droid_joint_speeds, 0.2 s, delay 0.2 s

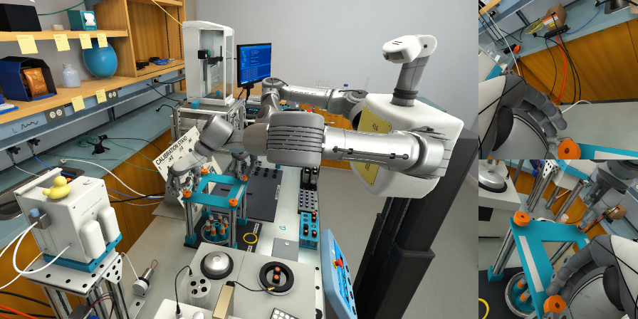R joints 83 49 -84 131 47 -64 79, 542 11 238, -2 5 -100, 83 56 1, 18, tips 16 34 133, 26 67 135, 6 70 135, -11 46 60. L joints 97 47 -100 102 62 -74 110, 735 133 246, 0 -2 -100, -89 -45 1, 40, tips 14 -23 134, 25 -79 136, 7 -79 135, -11 -44 71. Torso joints 852. Base. Camera 528 829 731, 4 -89 -46, -100 -6 3

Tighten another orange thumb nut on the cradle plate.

[0.15, -0.51, 0.07, -0.20, 0.53, -1.20, 1.49, 0.97, 0.000, -0.004, 0.005, -0.002, 0.006, 0.003, 0.000, 0.000, 0.000, 0.000, 0.000, 0.000, 0.01, -0.20, 0.06, -0.30, 0.34, -0.34, 0.48, 0.62, 0.000, 0.000, 0.000, 0.000, 0.000, 0.000, 0.000, 0.000, 0.000, 0.000, 0.000, 0.000, -0.001, 0.000, 0.000, 0.00]
